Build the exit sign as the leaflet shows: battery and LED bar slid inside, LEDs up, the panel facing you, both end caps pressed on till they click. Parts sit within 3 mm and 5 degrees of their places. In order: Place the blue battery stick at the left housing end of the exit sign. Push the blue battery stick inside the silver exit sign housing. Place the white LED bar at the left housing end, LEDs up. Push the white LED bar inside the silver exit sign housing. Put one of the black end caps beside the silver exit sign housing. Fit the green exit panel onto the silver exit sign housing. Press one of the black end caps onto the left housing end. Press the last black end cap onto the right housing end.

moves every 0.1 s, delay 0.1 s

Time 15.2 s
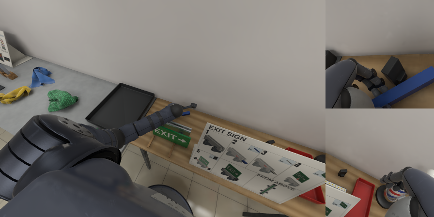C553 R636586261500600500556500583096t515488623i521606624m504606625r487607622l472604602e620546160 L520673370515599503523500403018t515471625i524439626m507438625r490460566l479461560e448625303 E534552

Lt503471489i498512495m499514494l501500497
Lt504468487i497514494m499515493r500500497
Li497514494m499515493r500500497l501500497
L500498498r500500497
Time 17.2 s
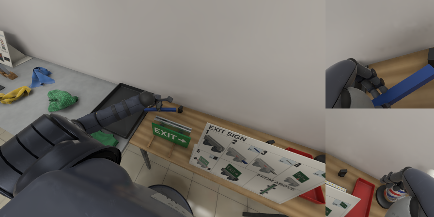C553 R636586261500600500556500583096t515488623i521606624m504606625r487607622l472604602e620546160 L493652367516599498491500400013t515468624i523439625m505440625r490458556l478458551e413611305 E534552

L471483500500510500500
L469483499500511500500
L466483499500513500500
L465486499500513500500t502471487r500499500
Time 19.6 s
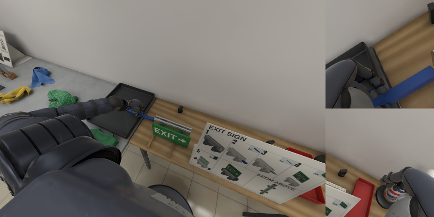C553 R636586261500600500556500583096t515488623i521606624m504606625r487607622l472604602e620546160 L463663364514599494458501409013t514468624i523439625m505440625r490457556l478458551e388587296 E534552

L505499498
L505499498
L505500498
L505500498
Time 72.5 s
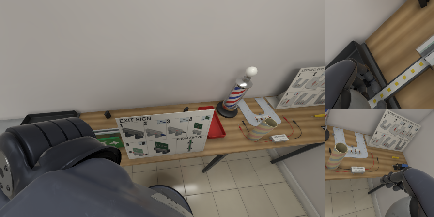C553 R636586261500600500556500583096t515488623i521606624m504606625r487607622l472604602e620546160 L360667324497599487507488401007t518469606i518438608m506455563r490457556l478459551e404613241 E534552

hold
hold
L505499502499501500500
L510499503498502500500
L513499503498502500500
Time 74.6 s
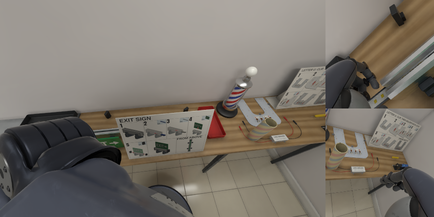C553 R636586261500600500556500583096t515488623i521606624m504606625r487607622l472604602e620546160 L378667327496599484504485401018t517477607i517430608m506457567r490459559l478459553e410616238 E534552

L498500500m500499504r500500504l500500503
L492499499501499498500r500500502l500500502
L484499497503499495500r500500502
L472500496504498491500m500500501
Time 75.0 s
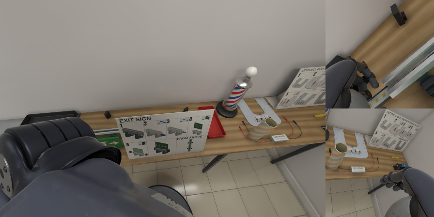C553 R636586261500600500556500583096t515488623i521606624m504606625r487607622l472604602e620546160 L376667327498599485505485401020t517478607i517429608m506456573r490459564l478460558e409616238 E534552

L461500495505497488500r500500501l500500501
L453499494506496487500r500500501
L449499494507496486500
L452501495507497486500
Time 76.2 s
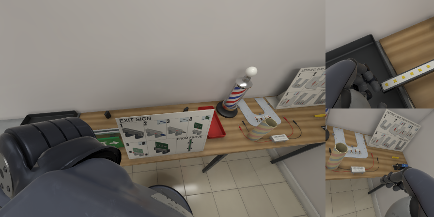C553 R636586261500600500556500583096t515488623i521606624m504606625r487607622l472604602e620546160 L349668320534594504511500401010t517471607i518437608m506456574r490460566l478461559e397609252 E534552

L529501504t500498498i500504498m500500498r500500499l500500499
L530500504t501497499i501505498m500500497r500500497l501500497
L529501503m500500497e518512488
L527500502t500499501i499497501m500500502r500500501l500500501e517511490
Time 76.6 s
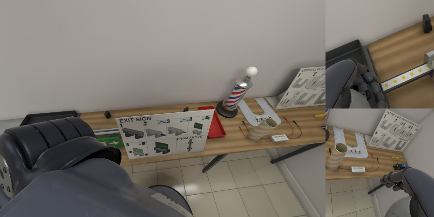C553 R636586261500600500556500583096t515488623i521606624m504606625r487607622l472604602e620546160 L361669322533594504511500401005t517469605i518441607m506456572r490460565l479461558e404614245 E534552

L526500502m500500502
L526500503m500500502
L527500503m500500501l500500501
L522499503
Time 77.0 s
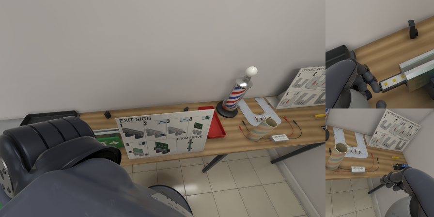C553 R636586261500600500556500583096t515488623i521606624m504606625r487607622l472604602e620546160 L372668323533594504511500401005t518468606i518439607m506456574r490460565l479461559e411618240 E534552

L517499502
L512500502
L509501502
hold
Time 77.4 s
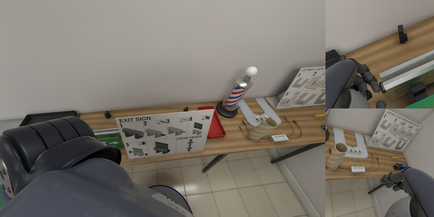C553 R636586261500600500556500583096t515488623i521606624m504606625r487607622l472604602e620546160 L381668324534594504511500401006t517468606i518438608m506457574r490460566l479461559e415619237 E534552

hold
L500500500
hold
L499500500
L494497499
L489494500500501500500t500501500
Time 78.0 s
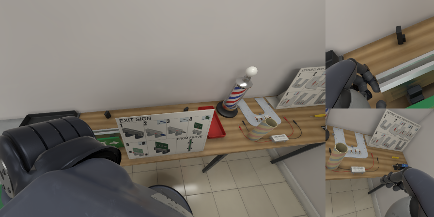C553 R636586261500600500556500583096t515488623i521606624m504606625r487607622l472604602e620546160 L382668324534594504511500401006t517468606i518438608m506457574r490460566l479461559e416620237 E534552

L487493504500505502500
L488494508500510504500t500502500i500498500
L493496515500516507500
L498498521500521509500t500502500i500497500
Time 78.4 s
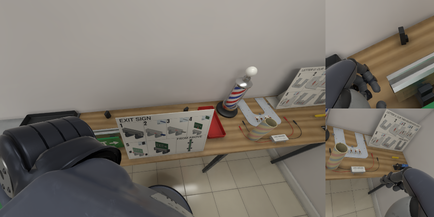C553 R636586261500600500556500583096t515488623i521606624m504606625r487607622l472604602e620546160 L377666326531595501503500400007t517469606i518437608m506457574r490460566l479461559e410617240 E534552

L504497524501524510500
L508496525503526510500t500503500i500498500
L511496524504527510500t500502500
L512496522505527510500t499503500i499498500
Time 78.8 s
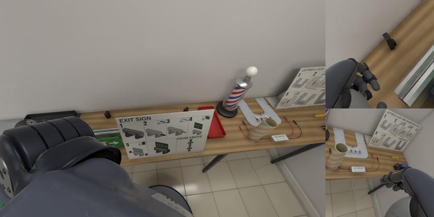C553 R636586261500600500556500583096t515488623i521606624m504606625r487607622l472604602e620546160 L378665335516599495468500405011t518471606i518434608m506457574r490460566l479461559e402614250 E534552

L513496520506528509500
L514496519507528509500t499503500i499497500
L516497519508527508500t500502500
L518498518508527507500t500502500i500497500
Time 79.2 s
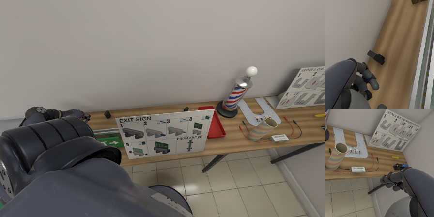C553 R636586261500600500556500583096t515488623i521606624m504606625r487607622l472604602e620546160 L383663345499600500431500428015t517474606i517432608m506457574r490460566l479461559e397611259 E534552

L518498516509527506500
L518497515510527504500t500503500i500498500
L518497516510527503500
L518497516511527503500t500503501i500498500
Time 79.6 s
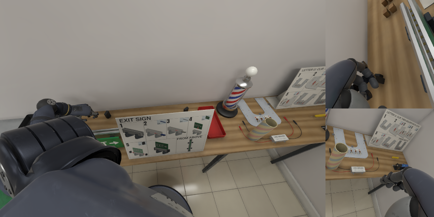C553 R636586261500600500556500583096t515488623i521606624m504606625r487607622l472604602e620546160 L391662353493598516407500462019t517477606i517429608m506457574r490460566l479461559e396610267 E534552

L518497516511527502500
L519496516510526500500t500502500i500498500
L517497514509523499500
L513499511508519499500i499499500
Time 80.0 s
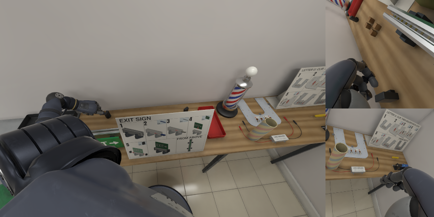C553 R636586261500600500556500583096t515488623i521606624m504606625r487607622l472604602e620546160 L398661360499595532400499498022t517479607i517427608m506457574r490460566l479461559e396609275 E534552

L510500508506513499500
L506500505503508499500
L503500502501505499500
L501500501
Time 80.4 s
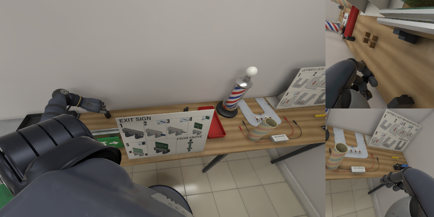C553 R636586261500600500556500583096t515488623i521606624m504606625r487607622l472604602e620546160 L404660365510591540403500525024t517480606i516426608m506457574r490460566l479461559e397608281 E534552

hold
hold
Li500499500
Lt500502504i500496505m500500504
Lt501510513i501487514m499498520
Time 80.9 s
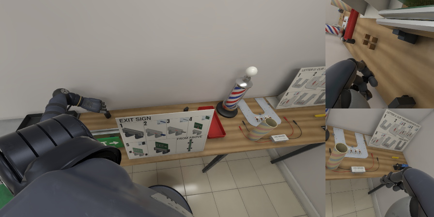C553 R636586261500600500556500583096t515488623i521606624m504606625r487607622l472604602e620546160 L405660366511591541404500526024t517480606i516426608m506457574r490460566l479461559e397608282 E534552

Lt502520517i504476516m498478542
Lt498527512i506475510m500445544
Lt498522504i505487503m501447528
Lt498511500i504497501m502460508
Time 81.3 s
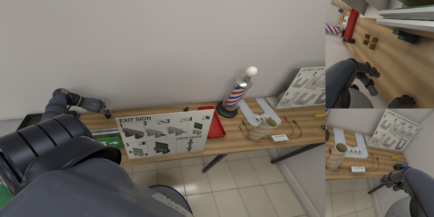C553 R636586261500600500556500583096t515488623i521606624m504606625r487607622l472604602e620546160 L405660366511591541404500526081t517505624i521397625m505421623r490460566l479461559e397608282 E534552

Lt499504499i502498500m501483500
hold
Lt499493501i500503500m500504499
L500502500t500494501i500506501m500504500
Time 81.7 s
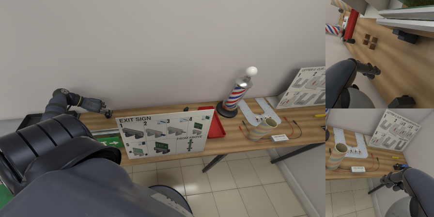C553 R636586261500600500556500583096t515488623i521606624m504606625r487607622l472604602e620546160 L405660366511591541404500526096t515512623i523395625m506395625r490460566l479461559e397608282 E534552

L500503500t500492501i500510501m500508500
L500504501t500488500i500512500m500513500
L500504501500499500500t500488500i500511500
L500504501t500489500i500510500m500512500
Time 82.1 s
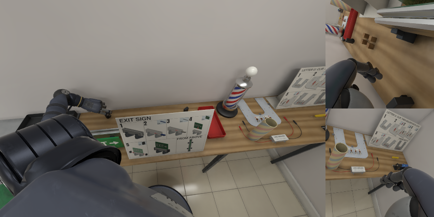C553 R636586261500600500556500583096t515488623i521606624m504606625r487607622l472604602e620546160 L405662366511591541403500526075t515498625i523409626m506407625r490460566l479461559e397608282 E534552

L500504501t500488500i500511500m500512500
L499506502t500488500i500511500m500512500
L500509503t500490500i500511500m500512500
L501513506t500491500i500505500m500505500
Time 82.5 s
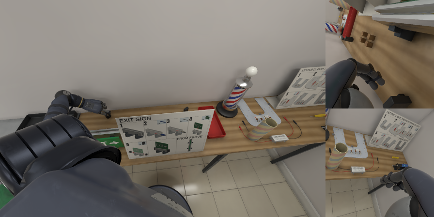C553 R636586261500600500556500583096t515488623i521606624m504606625r487607622l472604602e620546160 L404664367511591541403500525047t515484625i523422626m506422625r490460566l479461559e398608283 E534552

L501516509500500501500t500498500i500506500m500505500
L501515508t500497500m500503500
L501512505i500503499
L501506502t500491498i500505499m500504499r500500498l500500499
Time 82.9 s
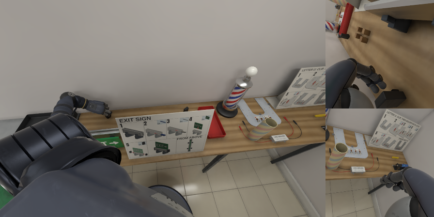C553 R636586261500600500556500583096t515488623i521606624m504606625r487607622l472604602e620546160 L405671370510591541403500526035t515479625i523430626m506429625r490460566l479461559e400609287 E534552

Lt500498500i501500500m500501500r500500501l500501500
Lr500500501
Lt500499501i500503501m500503501l500500501
Lt500496500i500505500m500505500
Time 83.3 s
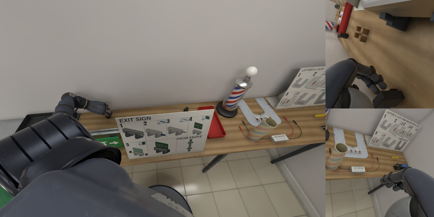C553 R636586261500600500556500583096t515488623i521606624m504606625r487607622l472604602e620546160 L405672370510591541403500526030t515476624i524431625m506430625r490460566l478461559e401609289 E534552

Lt500495500i500506500m500505500
Lt500495500i500507500m500505500
Lt500496500i500506500m500505500
Lt500496500i500506500m500505500
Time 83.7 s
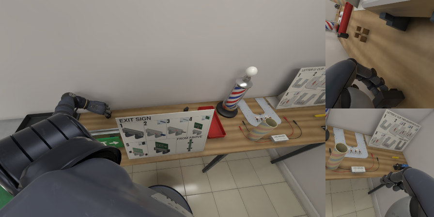C553 R636586261500600500556500583096t515488623i521606624m504606625r487607622l472604602e620546160 L405672370510591541403500526017t515470625i524438626m506437626r490460566l478461560e401609288 E534552

Lt500495500i500507500m500505500
Lt500500499i500501500m500505500
Lt500493498i499504498m500503498r500500499l501500499
Lt501485495i498506497m500504497r500500497l501500497
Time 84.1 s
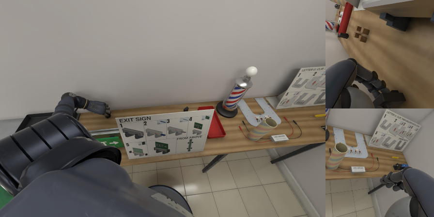C553 R636586261500600500556500583096t515488623i521606624m504606625r487607622l472604602e620546160 L405671370510591541403500526013t515470625i524442626m506441626r490460566l478461560e401609289 E534552

Lt502480493i498509496m500506496
Lt502481494r500500497l501500497
Lt502483495m499508497r500500497l501500497
Li498510497r500500497
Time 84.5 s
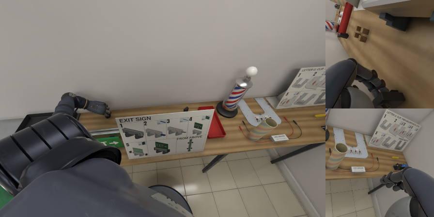C553 R636586261500600500556500583096t515488623i521606624m504606625r487607622l472604602e620546160 L405672370510591541403500526011t515467624i524442625m507441625r490460563l479461556e401609288 E534552

Lr500500497l500500498
L500499500r500500497l500500498
L499494500
L498490498500498500500r500499497l500499498
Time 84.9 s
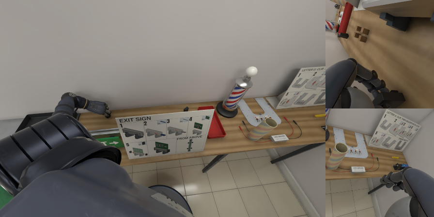C553 R636586261500600500556500583096t515488623i521606624m504606625r487607622l472604602e620546160 L405671370510591541403500526011t515468624i524442626m506441625r491460559l479461553e401609288 E534552

L493491493500494500500
L487494487500490500500
L481496482501487500500r499499499l500499499
L478497478500485499500
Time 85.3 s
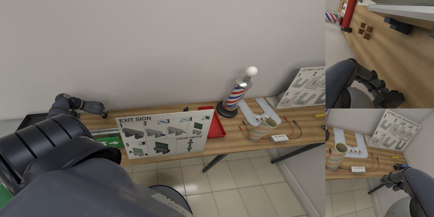C553 R636586261500600500556500583096t515488623i521606624m504606625r487607622l472604602e620546160 L401668366505591542401499514011t515468624i524442626m506441625r491459557l479460552e399610282 E534552

L476498476500484499500
L476498476500483500500r500498499l500499500
L479500478500485501500
L484503483500488501500
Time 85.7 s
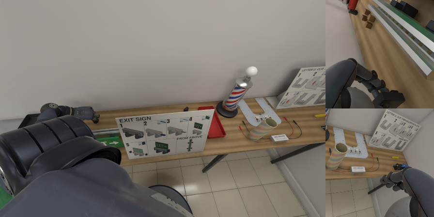C553 R636586261500600500556500583096t515488623i521606624m504606625r487607622l472604602e620546160 L390667356495591542401500489011t515468624i524442626m506441625r490457556l478458551e398612268 E534552

L490507490500492500500
L495509496500496500500
L498507499
hold
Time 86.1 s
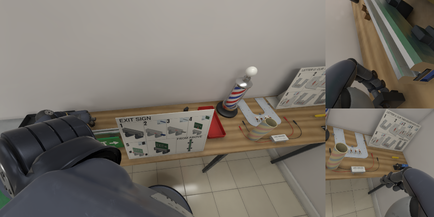C553 R636586261500600500556500583096t515488623i521606624m504606625r487607622l472604602e620546160 L386669352491591541402500479011t515467624i524442626m506441625r490457556l478458551e399613261 E534552

hold
hold
hold
hold
L501500501
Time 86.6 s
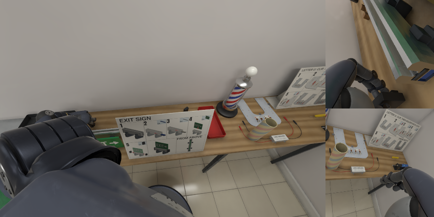C553 R636586261500600500556500583096t515488623i521606624m504606625r487607622l472604602e620546160 L386670352491591541402499479011t515467624i524442626m506441625r490457556l478458551e399613261 E534552

hold
hold
hold
L500500500500499499500
L501501499500497497500
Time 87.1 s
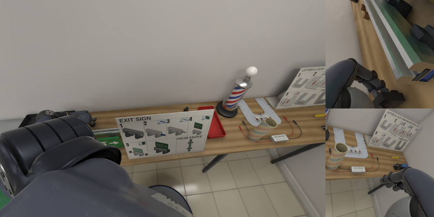C553 R636586261500600500556500583096t515488623i521606624m504606625r487607622l472604602e620546160 L386670352491591541402500479011t515467624i524442626m506441625r490457556l478458551e400613261 E534552

L501502499500497497500
L500503500500498498500
L500503501
L500503501
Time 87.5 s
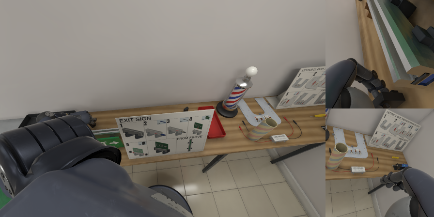C553 R636586261500600500556500583096t515488623i521606624m504606625r487607622l472604602e620546160 L386671352493591541403503476011t515468624i524442626m506441625r490457556l478458551e400614262 E534552

L500503500
hold
hold
L500500500
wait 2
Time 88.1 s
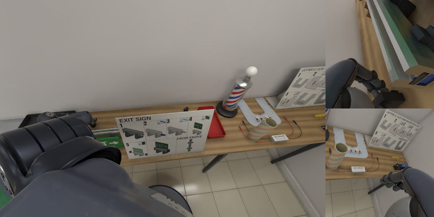C553 R636586261500600500556500583096t515488623i521606624m504606625r487607622l472604602e620546160 L386672352493591541403503476011t515468624i524442626m506441625r490457556l478458551e401614262 E534552

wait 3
Lt502491497i499505498m500504498
Lt499500500i500501500m500501500
Lt500501500i500498500m500498500
Lt500502500i500497500m500497500
Lt500503500i500496500m500496500
Lt500508500i500490500m500493500r500501502l500501501
Lt500509500i500488500m500490500r500504503l500500503
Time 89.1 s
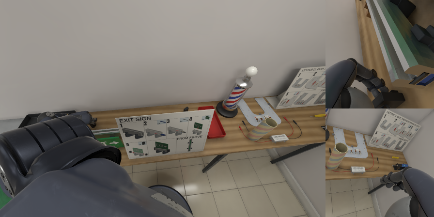C553 R636586261500600500556500583096t515488623i521606624m504606625r487607622l472604602e620546160 L386672352493591541403503476017t514471624i524439626m506438625r490457556l478458551e401614262 E534552

Lt501506500r500501505l500501504
Lr500501503l501503504
Lr500499505l501502505
hold
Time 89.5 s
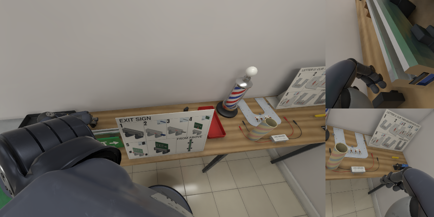C553 R636586261500600500556500583096t515488623i521606624m504606625r487607622l472604602e620546160 L386672352493591541403503476036t515478624i524427626m506428625r490459560l478460555e401614262 E534552

Lr500499503
L500496498r500500502l500500502
L500488495l500500501
L501481491499498500500r500501501
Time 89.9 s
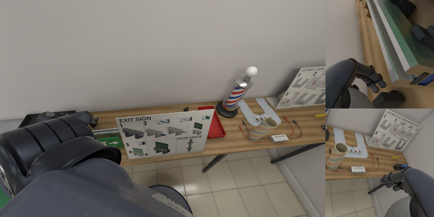C553 R636586261500600500556500583096t515488623i521606624m504606625r487607622l472604602e620546160 L386671352493591541403503476036t515479624i524427626m506428625r490459564l479461559e401614261 E534552

L503474487498496499500r500501501
L506473485495491498500
L508475485491484497500
L510478485487478495500
